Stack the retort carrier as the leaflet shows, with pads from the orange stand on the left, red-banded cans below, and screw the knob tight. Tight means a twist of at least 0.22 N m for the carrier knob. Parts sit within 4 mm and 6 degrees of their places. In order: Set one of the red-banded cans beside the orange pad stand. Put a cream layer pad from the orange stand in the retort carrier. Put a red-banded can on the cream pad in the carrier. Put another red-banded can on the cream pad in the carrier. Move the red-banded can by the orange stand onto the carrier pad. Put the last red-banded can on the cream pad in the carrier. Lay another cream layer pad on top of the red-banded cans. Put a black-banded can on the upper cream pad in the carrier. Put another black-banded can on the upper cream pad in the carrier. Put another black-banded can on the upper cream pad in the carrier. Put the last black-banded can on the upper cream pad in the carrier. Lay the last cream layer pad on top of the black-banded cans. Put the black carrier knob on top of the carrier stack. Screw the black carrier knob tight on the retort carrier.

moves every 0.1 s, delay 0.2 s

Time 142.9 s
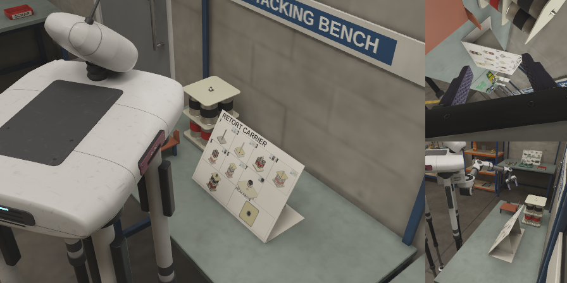C537 R428743656580554474557446562075e373689585

R468547505496497533500e510506511
R469548503500495533500e502505503
R472547503506494532500e496500496
R475545504512494530500e492495491
R482540506518495525500e488495488
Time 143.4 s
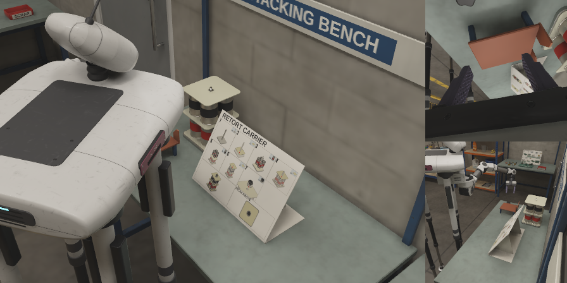C537 R411767660538586467573494568075e379693593

R490535506521497519500e486497486
R498528505517499512500e487504489
R502522503511500505500
R502513502505500502500
hold
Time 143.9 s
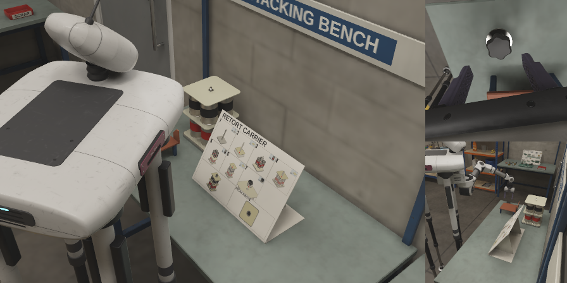C537 R403787662502600495568502574075e374692587

R500500500
hold
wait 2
R500501500
hold
hold
